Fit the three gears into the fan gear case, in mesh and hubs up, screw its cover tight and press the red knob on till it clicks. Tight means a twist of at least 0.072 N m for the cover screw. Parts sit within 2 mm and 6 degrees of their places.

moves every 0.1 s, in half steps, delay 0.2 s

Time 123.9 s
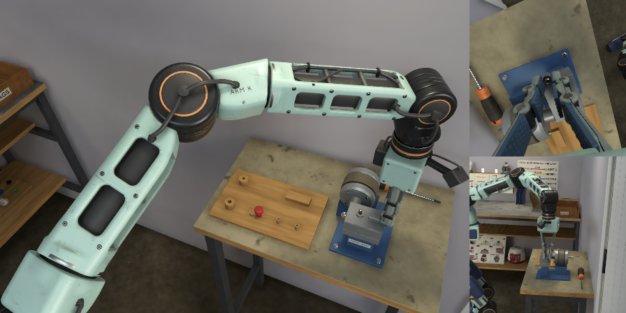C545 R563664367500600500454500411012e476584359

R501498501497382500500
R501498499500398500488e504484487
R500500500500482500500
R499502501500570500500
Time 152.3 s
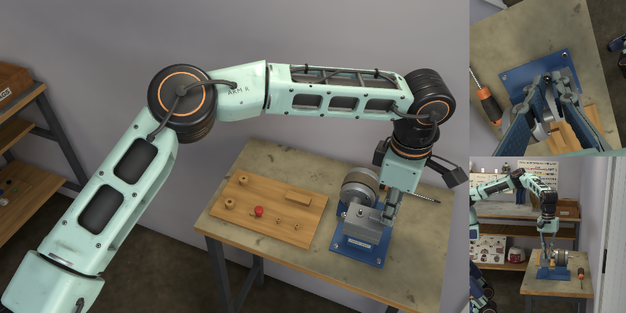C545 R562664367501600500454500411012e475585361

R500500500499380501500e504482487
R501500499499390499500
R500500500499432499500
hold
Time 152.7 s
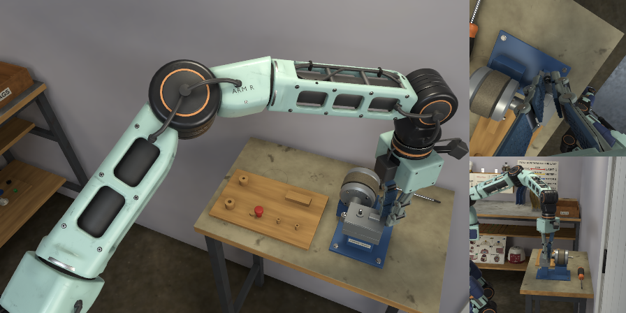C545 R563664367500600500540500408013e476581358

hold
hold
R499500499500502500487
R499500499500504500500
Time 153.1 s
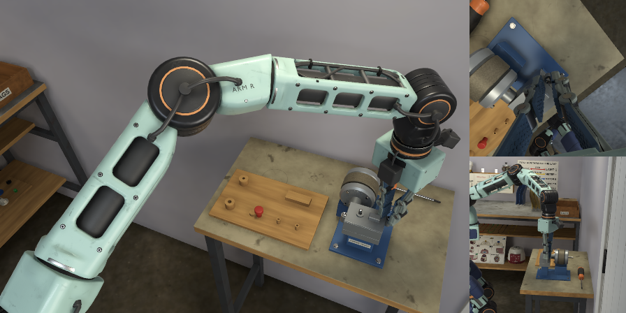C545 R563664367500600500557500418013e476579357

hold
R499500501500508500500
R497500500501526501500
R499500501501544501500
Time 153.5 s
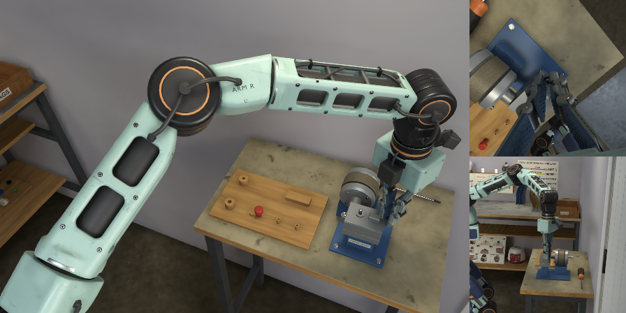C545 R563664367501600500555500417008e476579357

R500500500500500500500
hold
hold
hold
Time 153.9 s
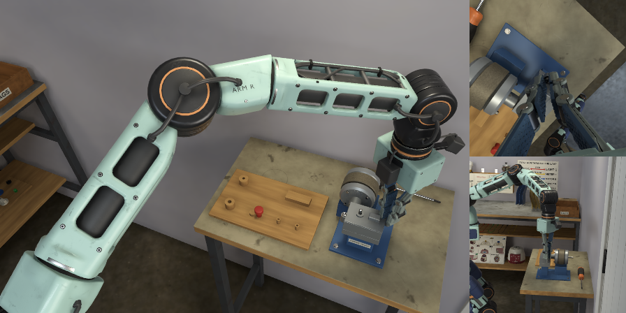C545 R563664367500600500548500412007e477579357

hold
R500500500500504500500
R500500500500522500500
R500500500500544500500
R500500500501554501500
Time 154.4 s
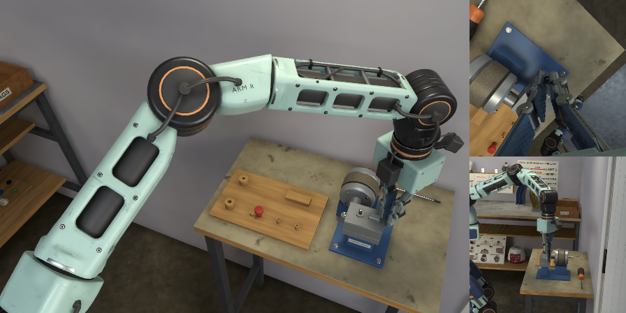C545 R563664367501600500546500411007e476579357

R500500500501556501500e499516510
R500500500500554500500
R500500500500552500500
R500500500500540500500
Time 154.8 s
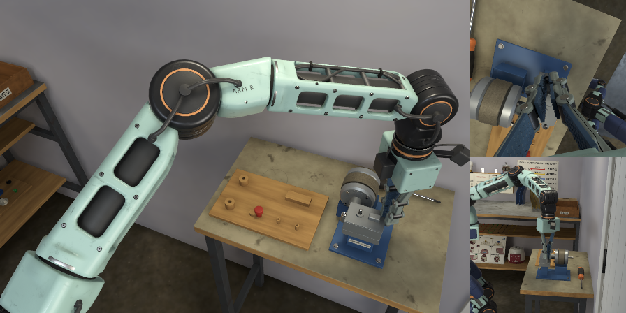C545 R563664367500600500508500400007e476581358

R500500500500526500500
R500502500500520500500
R500502500500520500500
R500502500500518500500
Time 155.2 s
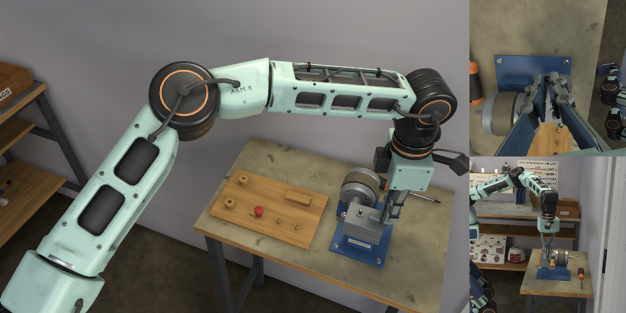C545 R563664367500600500481500402007e476583359

R500502500500520500500
R500502500500534500500
R500502500500548500500e497514508
R499502501503554500500
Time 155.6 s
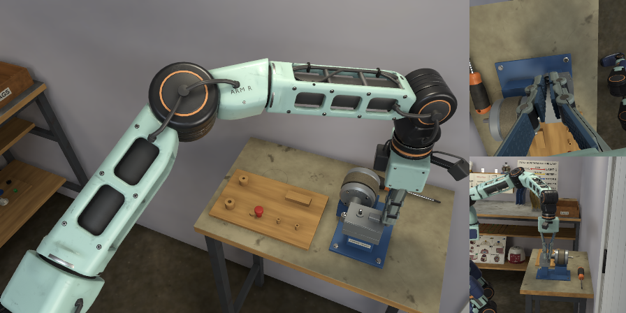C545 R563664367500600500466500406007e476583359

R500502500501550499500
R500502500500532500500
hold
R500500500500498500500
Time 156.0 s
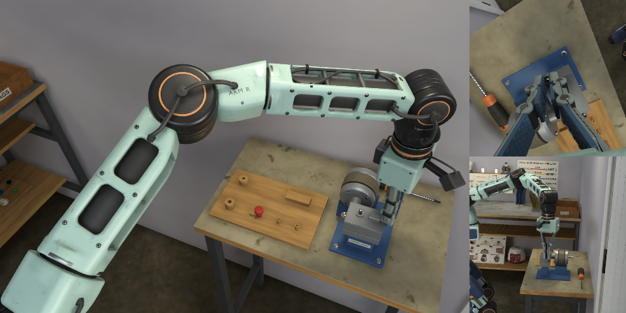C545 R563664367500600500435500424007e475585361

hold
hold
hold
hold
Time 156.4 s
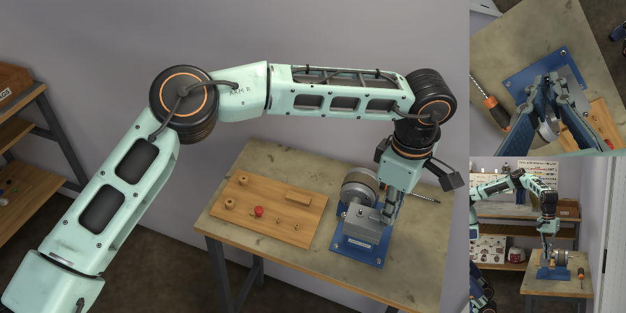C545 R563664367500600500434500425007e476585361

R500500500500500500514
R500500500500500500506
hold
hold
hold
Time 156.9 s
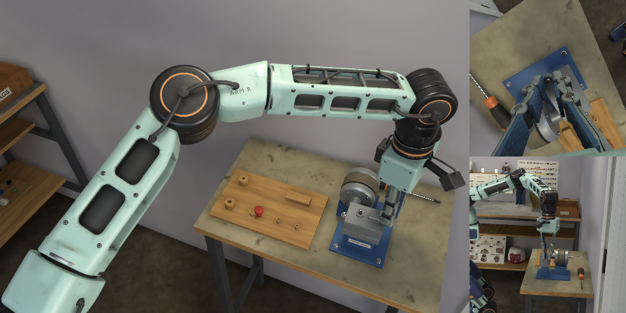C545 R563664367500600500434500425015e476585360

hold
R499494501
R499488501
R499476501
R496468501500498500525
R482460504503486497500
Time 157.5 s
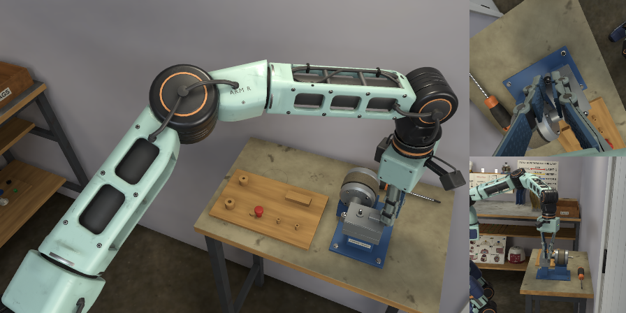C545 R563663367500600500434500425013e476585360

R463460509504470493500
R445470513507448487500e421440512
R432486517510430484500e408432504
R429496517511424483500e415428489
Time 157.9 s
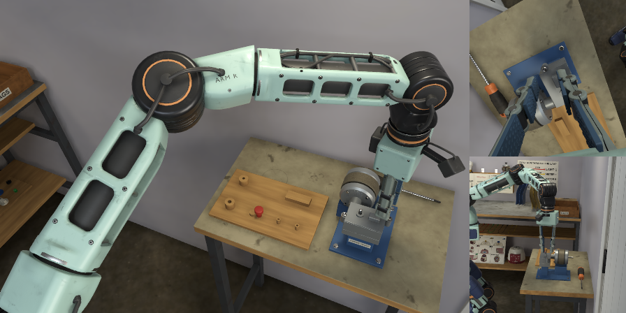C545 R559655368503600502443503418038e470578360

R434502516511424483500e432432475
R435506514508422483500e448436465
R436508513508420483500e460438455
R439508516511422483500e477444449
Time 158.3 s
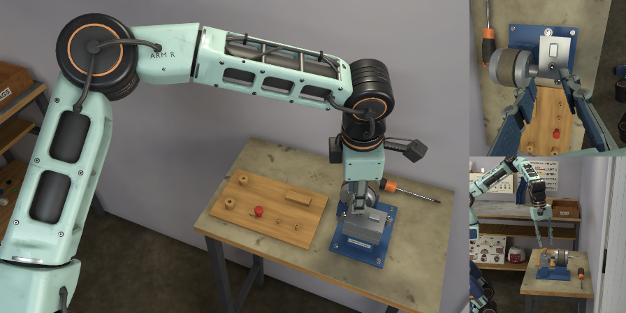C545 R544654372511598516496517402038e452562358

R439508516511420483500e487448445
R439508513510422484500e496458448
R439510513510422484500e503466452
R441514514511420483500e510474459
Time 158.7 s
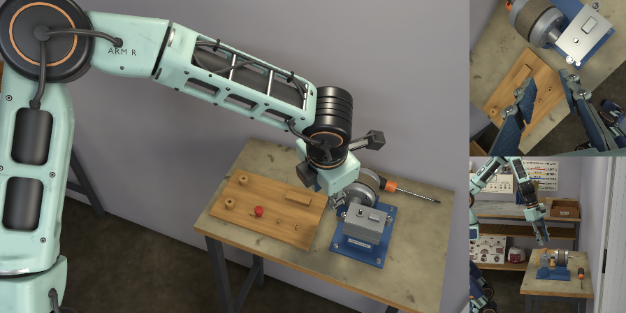C545 R530656375510594532554521419038e445549347

R439518516511420483500e515484470
R441526517511422483500e518494484
R442532519511422483500e523504497
R445544519511422483500
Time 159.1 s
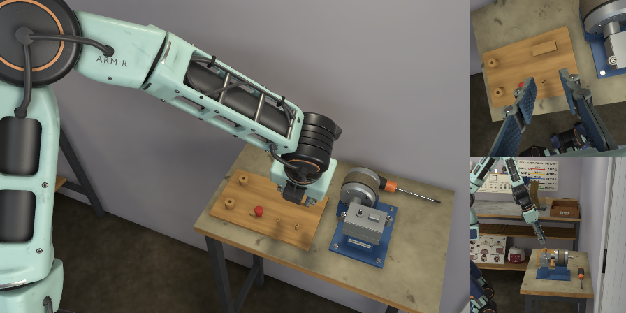C545 R516659378500590544593517467038e447543338

R449554520510424484500
R460560520508442489500
R470562518506462492500
R482552513503482494500
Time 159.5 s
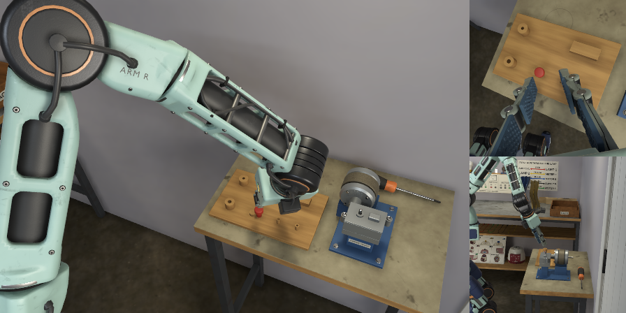C545 R504668382484587547597505524038e453546339

R492536509501494499500
R497518503
hold
hold
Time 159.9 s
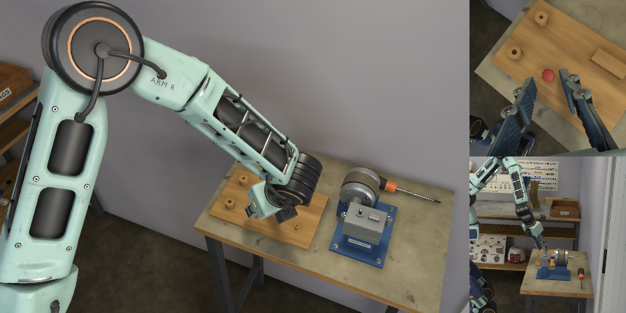C545 R500679385479586546591500542038e458552345

R496508507
R494518514e497514517
R494522514
R497518511
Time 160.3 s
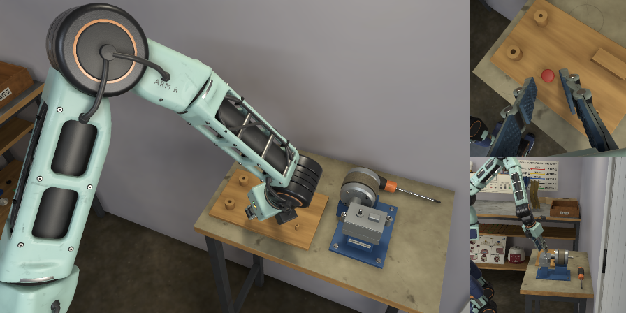C545 R499680386479586547591500541038e459553345

R499514507
R499510504
hold
hold
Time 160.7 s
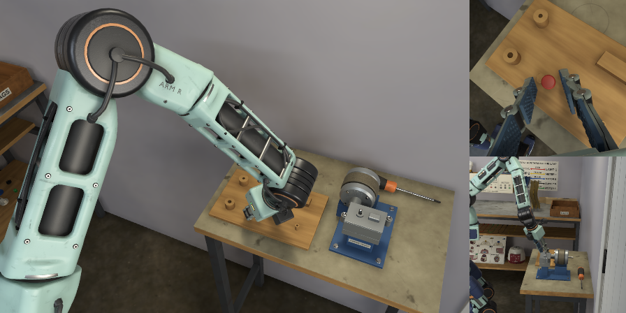C545 R498684388479586546591500541038e459556349

R500500500500500500462
hold
hold
hold
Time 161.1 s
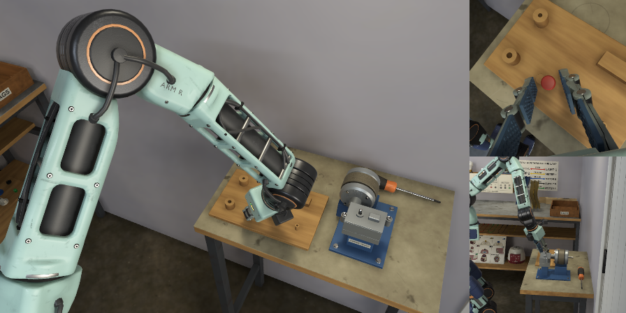C545 R498685388479586547591500541036e459556349

hold
hold
hold
hold
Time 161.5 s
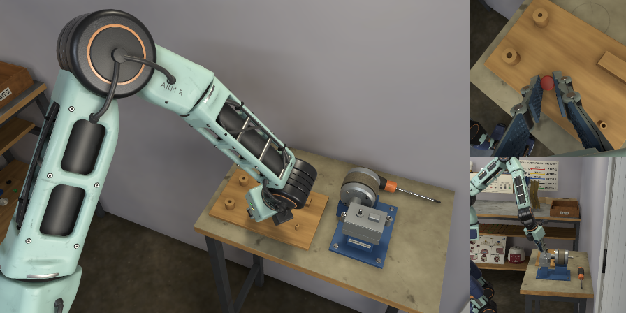C545 R498685388479586546591500541019e459556349

R500492500
R500482500
R500464500500502500500
R501444499500506500500
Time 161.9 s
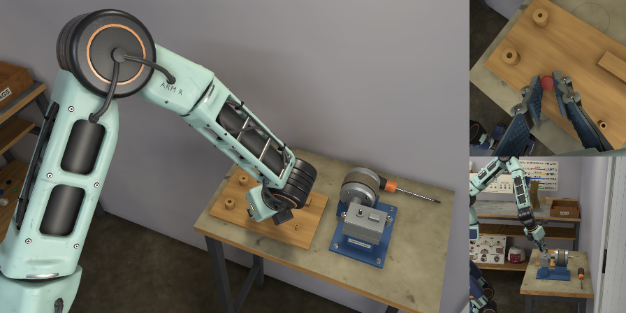C545 R498684388479586547591500541019e459556348

R507424499500524500500
R517410494500544500500
R532404487500560500500e435440435
R549406481500570500500
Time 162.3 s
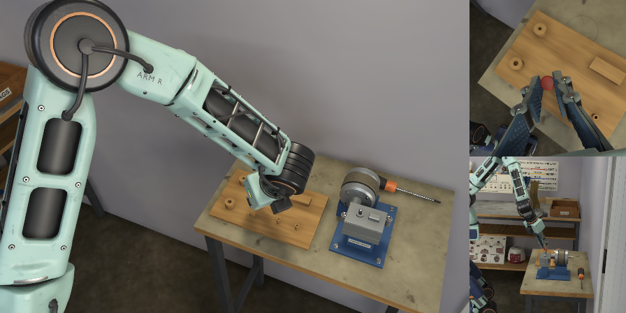C545 R499673388483586548594500533019e453548342

R569426476501572501500
R586446467503574500500
R599470463501576499500
R600486462500574500500e487512533
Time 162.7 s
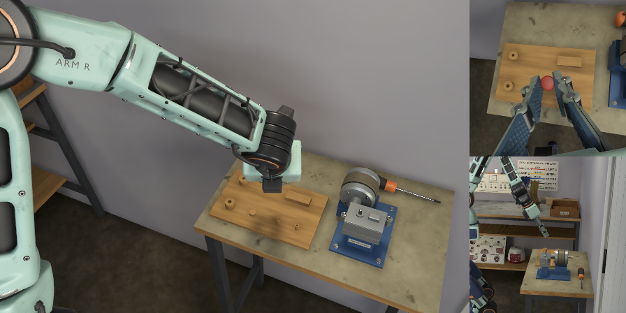C545 R509654384508586550599500484019e441537328

R605496460501574499500e493526558
R603500459500568497500
R590508463500550497500
R569520473500530500500
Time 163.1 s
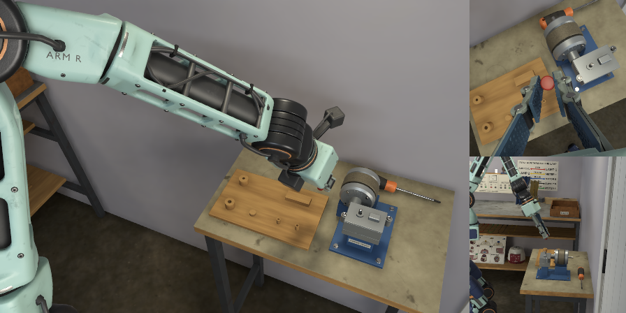C545 R531650376533586538575501434019e438539333

R542526483500516500500
R518524493
R504514496
hold
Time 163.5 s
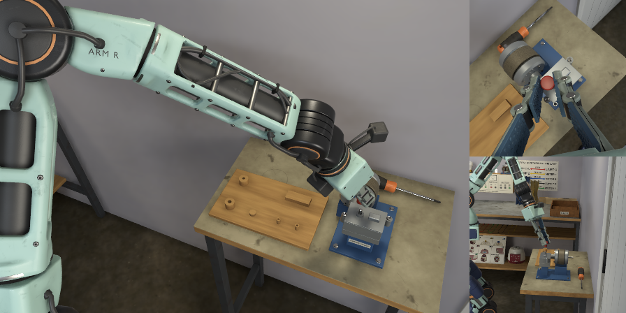C545 R547653370542586528555500416019e443546343

hold
hold
R499504501
R497508500
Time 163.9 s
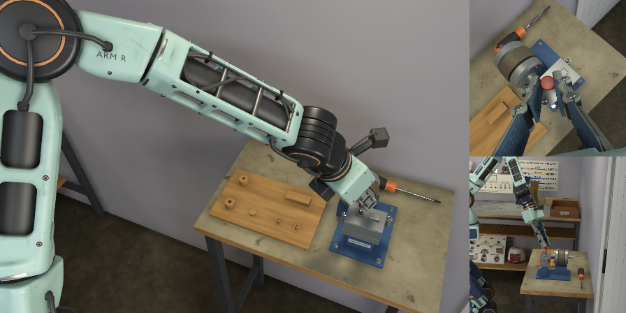C545 R548655370543586528555500416019e445546344

R496510499
R499510499
R500510500
R500512500
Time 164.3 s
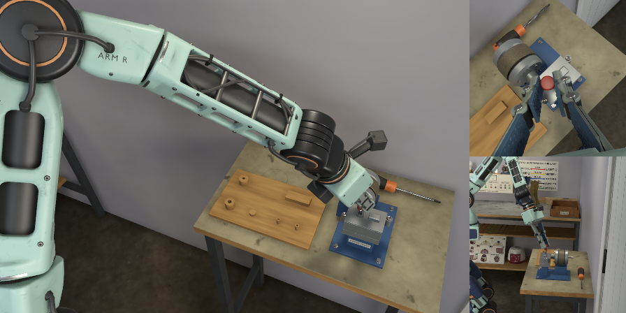C545 R547656369543586528555500416019e445547344

R500512500
R500512500
R497514500
R501502501500500500500
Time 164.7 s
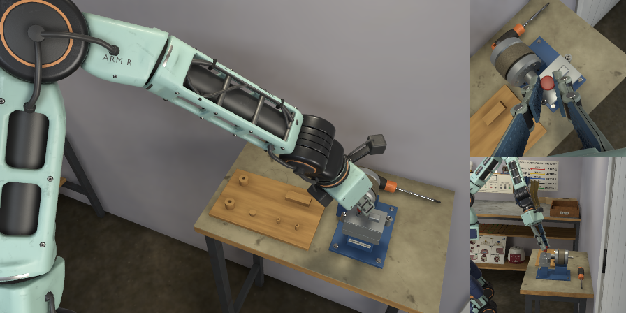C545 R547658369543586528555500416019e446547344

R500498500
hold
hold
hold
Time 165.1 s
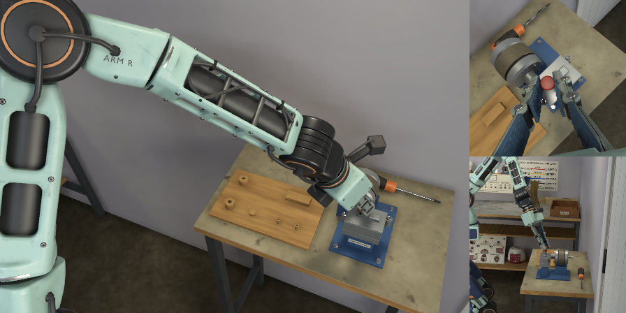C545 R547658370543586528555500416019e446547343

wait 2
R497498500
R497496500
hold
R500498500499500501500
R500502500
R500508500
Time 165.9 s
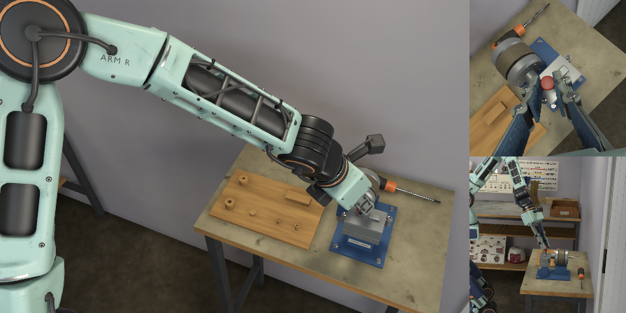C545 R547658369543586528555500416019e446546343

R500512500
R500514500
R501502501500500500500
R500500500
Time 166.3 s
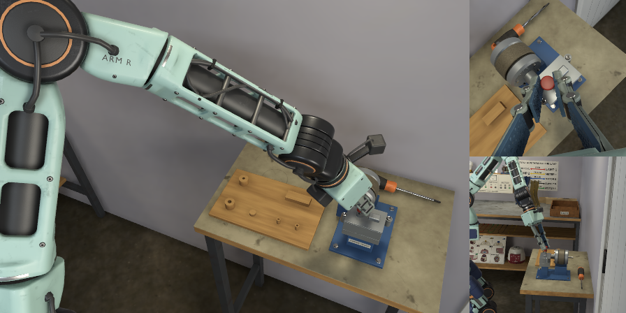C545 R547658369544586528555499416019e446547344

hold
hold
hold
hold
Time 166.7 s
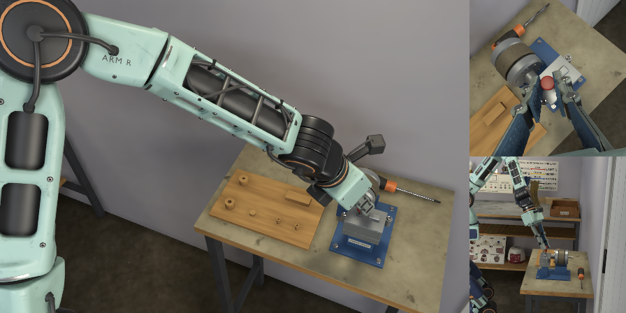C545 R547658370544586528555499416019e446547343

hold
R499500499
R499498499
hold
R500498500
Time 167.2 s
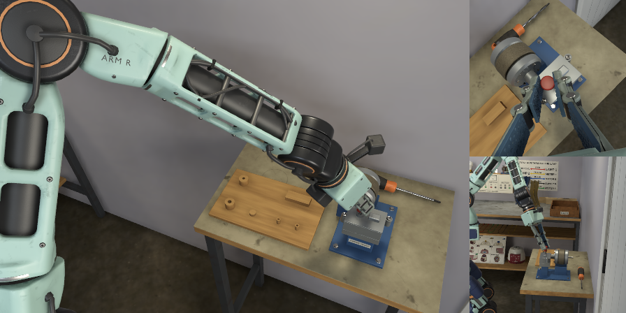C545 R547658369544586528555499416019e446546343

R499500501
R499506501
R500512500
R500512497499500501500
R499516499
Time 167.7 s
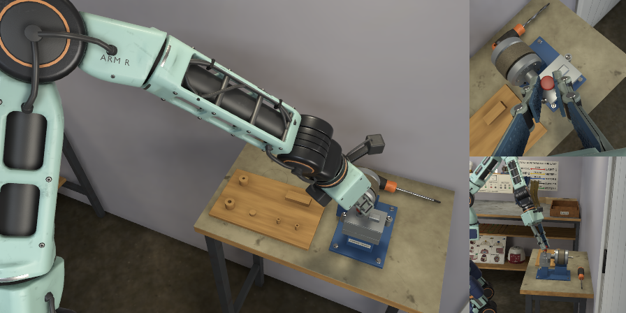C545 R547658370544586528555499416019e446546343

R500502500499500501500
R500500500
hold
R500502500
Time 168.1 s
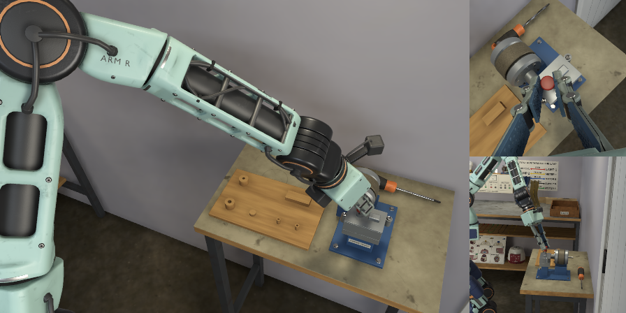C545 R547658369544586528555499416019e446546343

hold
hold
R500500500
R499498499
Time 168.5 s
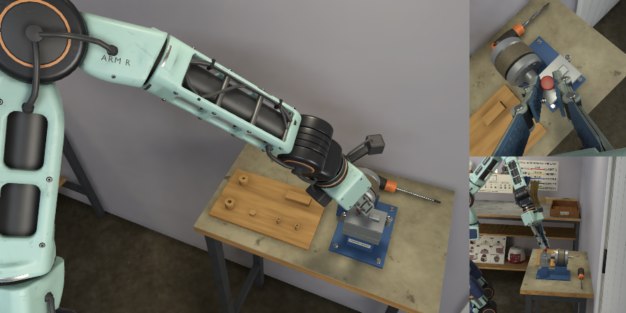C545 R547658369544586527555499416019e446546343

R500498500
R503496500501500501500
R503500500
R501506499
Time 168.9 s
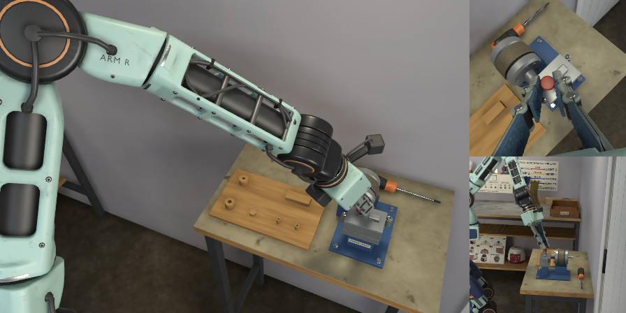C545 R547658369543586527555499416019e446546343

R500512500
R500512500
R499516499
R500502500
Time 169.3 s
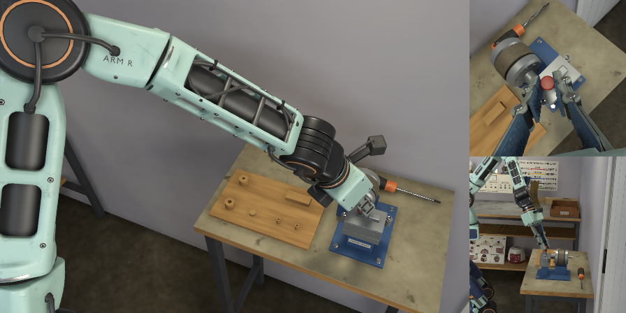C545 R547658369543586528555500416019e447546343

hold
R501502501
hold
hold
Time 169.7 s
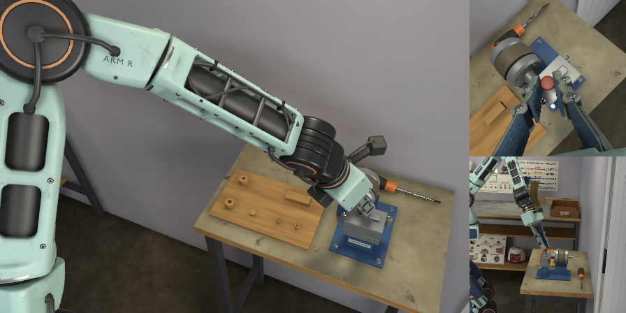C545 R547658369543586528555500416019e447546343

hold
R499500501
R497498500
R497496500
hold
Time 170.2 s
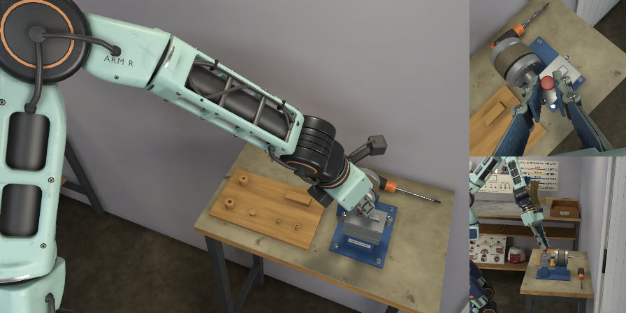C545 R547658369543586528555500416019e447546343

hold
R500504500
R500510500
R500512500
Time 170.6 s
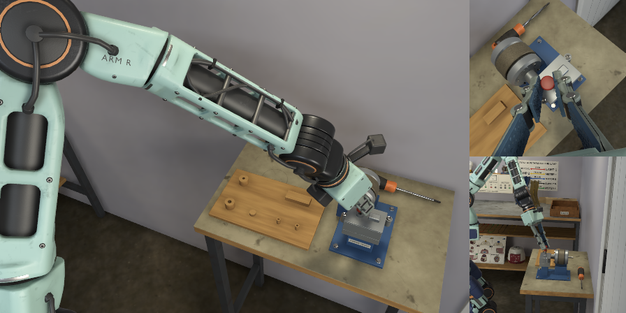C545 R547658369543586528555500416019e446546343

R497514500
R501502501500500500500
R499500501499500501500
hold
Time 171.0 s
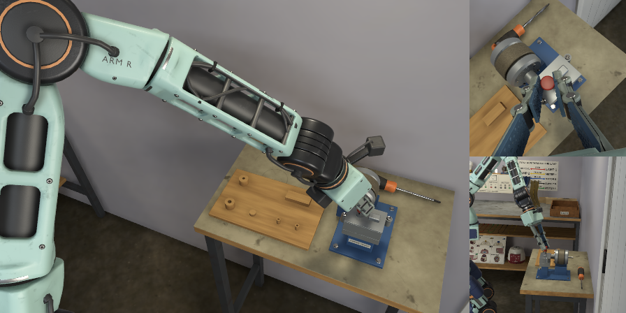C545 R547658369544585528554500416019e447546342

R500502500
hold
hold
hold
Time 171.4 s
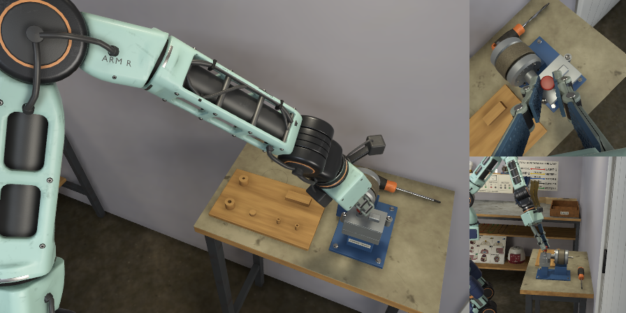C545 R547658369543586528554500416019e446546342

R497500500
hold
R500498500
R501496499
